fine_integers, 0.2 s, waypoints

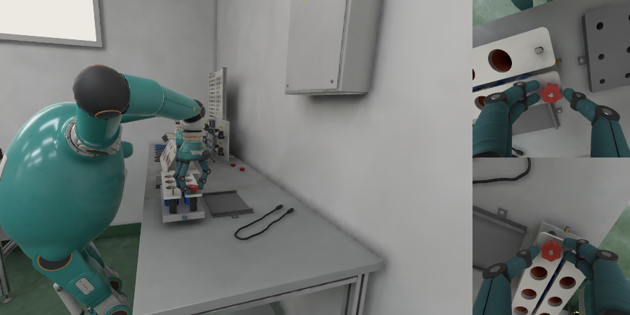R 278 -383 125, 0 0 -100, -99 -15 0, 37, tips 0 -28 145, 12 26 146, -12 26 146. L 356 -139 126, 1 0 -100, 58 82 1, 37, tips 0 28 145, 12 -27 146, -12 -26 146. Base. Camera -48 -1065 390, 57 79 -22, 81 -58 2
27847,-38317,12457,-23818,20468,59,3681,0,-2770,14534,1151,2622,14643,-1151,2622,14647,35551,-13909,12563,9455,29821,93,3675,0,2765,14543,1152,-2658,14631,-1152,-2583,14621,0,0,0

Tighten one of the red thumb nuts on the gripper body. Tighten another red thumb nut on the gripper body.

27861,-38354,12450,-25534,18284,64,1905,0,-2027,14534,1152,1876,14643,-1151,1876,14647,35584,-13899,12546,6912,30547,130,1918,0,2021,14543,1151,-1912,14631,-1151,-1936,14621,-1,6,1
